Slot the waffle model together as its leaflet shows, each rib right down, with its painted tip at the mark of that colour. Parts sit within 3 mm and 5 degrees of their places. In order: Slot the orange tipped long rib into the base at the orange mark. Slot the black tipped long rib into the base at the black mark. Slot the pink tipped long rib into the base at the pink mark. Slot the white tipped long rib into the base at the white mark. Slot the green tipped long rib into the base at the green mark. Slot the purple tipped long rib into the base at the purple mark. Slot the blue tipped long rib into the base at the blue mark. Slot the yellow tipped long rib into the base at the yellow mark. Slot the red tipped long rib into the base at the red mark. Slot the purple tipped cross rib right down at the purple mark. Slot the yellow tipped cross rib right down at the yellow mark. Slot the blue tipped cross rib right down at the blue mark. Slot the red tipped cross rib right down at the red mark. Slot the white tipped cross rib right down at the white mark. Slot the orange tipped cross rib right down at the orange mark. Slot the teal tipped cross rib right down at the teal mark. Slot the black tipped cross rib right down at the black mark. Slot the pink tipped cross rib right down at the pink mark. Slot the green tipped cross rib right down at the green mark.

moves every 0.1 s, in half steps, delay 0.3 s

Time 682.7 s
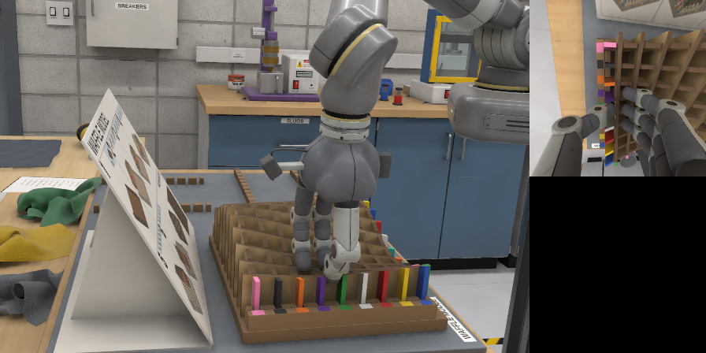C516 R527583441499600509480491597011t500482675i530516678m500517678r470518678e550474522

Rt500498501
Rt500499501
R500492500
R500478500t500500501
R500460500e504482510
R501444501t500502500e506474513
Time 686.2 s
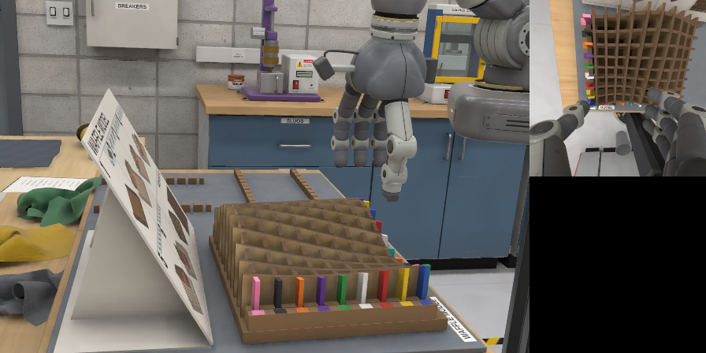C516 R542554458499600509480491597095t500440676i530558678m500558678r470559678e558447542

done
